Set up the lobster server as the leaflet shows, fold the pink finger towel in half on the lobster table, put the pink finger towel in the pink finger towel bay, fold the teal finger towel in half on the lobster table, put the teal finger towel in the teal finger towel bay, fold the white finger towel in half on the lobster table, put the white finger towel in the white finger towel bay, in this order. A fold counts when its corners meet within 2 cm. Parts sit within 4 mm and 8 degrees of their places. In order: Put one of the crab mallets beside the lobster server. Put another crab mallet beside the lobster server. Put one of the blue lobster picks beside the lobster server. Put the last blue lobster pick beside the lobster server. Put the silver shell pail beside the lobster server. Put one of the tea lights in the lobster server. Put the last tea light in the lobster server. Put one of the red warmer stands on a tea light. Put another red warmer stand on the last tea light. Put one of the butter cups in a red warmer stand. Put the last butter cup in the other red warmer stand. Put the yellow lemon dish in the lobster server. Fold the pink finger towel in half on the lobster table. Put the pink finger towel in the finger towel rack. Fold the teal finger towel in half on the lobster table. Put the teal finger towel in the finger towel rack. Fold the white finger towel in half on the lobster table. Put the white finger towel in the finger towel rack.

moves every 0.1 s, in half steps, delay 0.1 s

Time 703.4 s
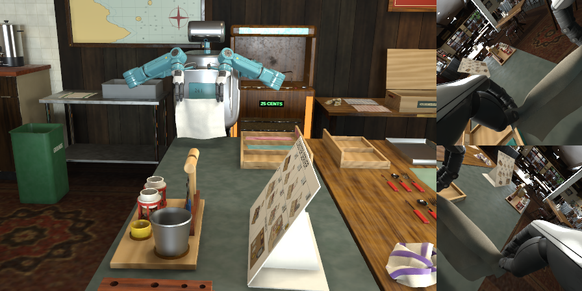C517 R454589739501600500499500400000t516539624i521552625m505553625e390570784 L502589736500600500511500599000t517458622i521444625m504445624e572569773

hold
hold
hold
hold
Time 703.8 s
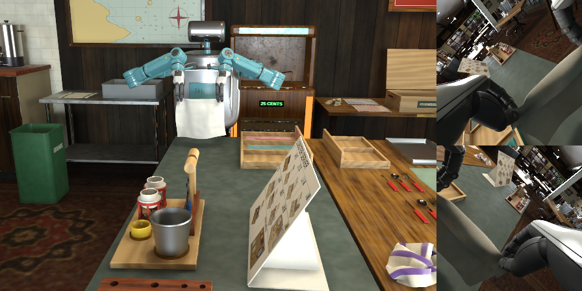C517 R455589739500600500499500400000t516539624i521552625m505553625e390570784 L503589736500600500511500599000t517458622i521444625m504445624e572569773

hold
hold
hold
hold
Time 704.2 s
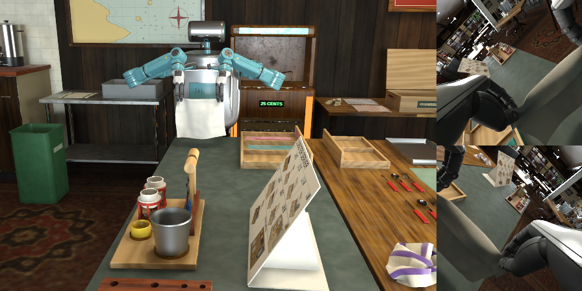C517 R455589739500600500499500400000t516539624i521552625m505553625e390570784 L503589736500600500511500599000t517458622i521444625m504445624e572569773

hold
hold
hold
hold
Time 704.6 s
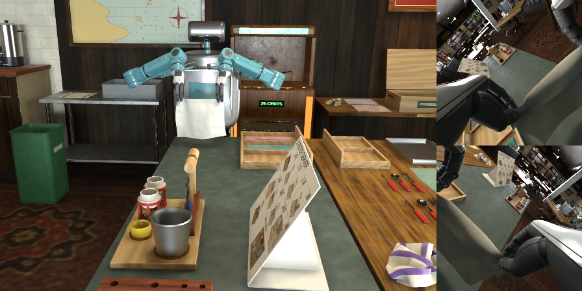C517 R455589739500600500499500400000t516539624i521552625m505553625e390570784 L503589736500600500511500599000t517458622i521444625m504445624e572569773

hold
hold
hold
R502504506 L501504508
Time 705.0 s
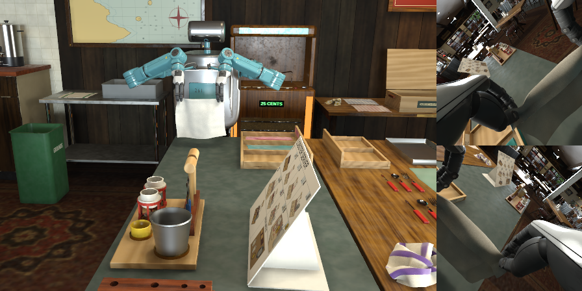C517 R455589739500600500499500400000t516539624i521552625m505553625e390570784 L503589736500600500511500599000t517458622i521444625m504445624e572569773

R503510514e492494503 L503510516e512494505
R506516524e486488505 L506516524e518488507
R506518532e488494505 L506518532e516494507
R508520534e490496505 L506520534e512504507
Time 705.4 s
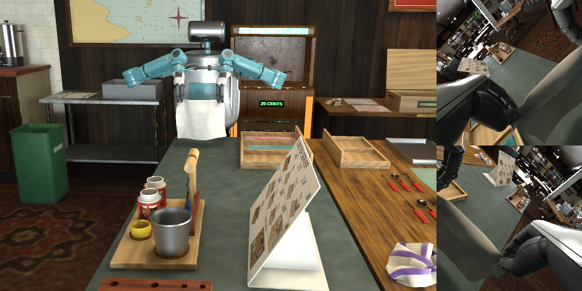C517 R455591743500600500499500400000t516539624i521552625m505553625e388569785 L503591740500600500511500599000t516458622i521444625m504445624e575568774

R508524532500498500500e488492507 L506522534e512498507
R506528524e490498505 L506526528500498498500e514492507
R505534512 L505532520e512500505
R502536496 L502536502e508512505
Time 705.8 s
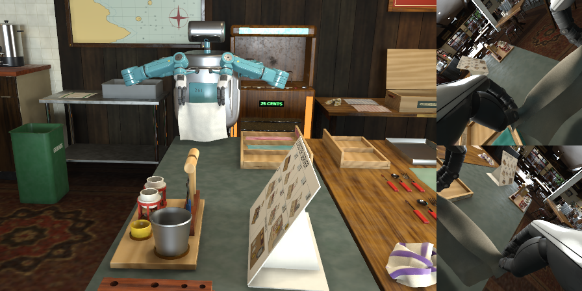C517 R457597749500600500500500400000t516539624i521552625m505553625e387569786 L505596746500600499510501599000t516458622i521444625m504445624e578568776

R501536484 L501536486502500500500
R499532478 L501534478
R498532474 L498532474
R498528470 L498530470
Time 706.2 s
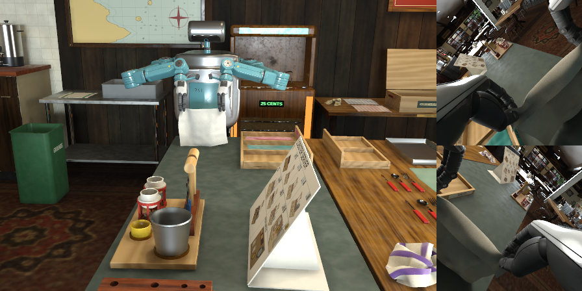C517 R457604745500600500500500400000t516539624i521552625m505553625e387573786 L505604744501600500510500599000t516458622i521444625m504445624e579572776

R498528470 L498526468
R498528470 L498528468
R496528470 L498528468
R498526468 L498526470
